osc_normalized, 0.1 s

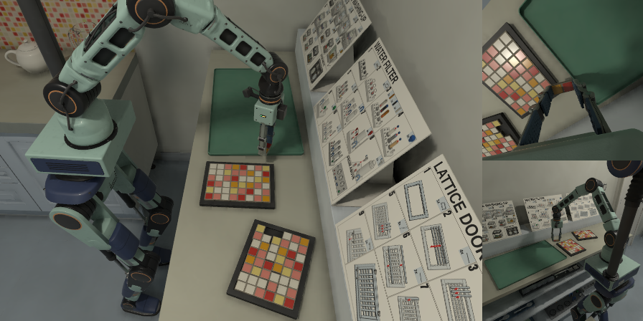R 548 91 85, 0 0 -100, 35 94 0, 49. Base. Camera 515 -697 835, -4 69 -73, 100 7 1

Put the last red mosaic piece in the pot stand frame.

[0.013, -0.078, -0.002, 0.002, -0.003, 0.106, 0.38, 0.000, 0.000, 0.000]
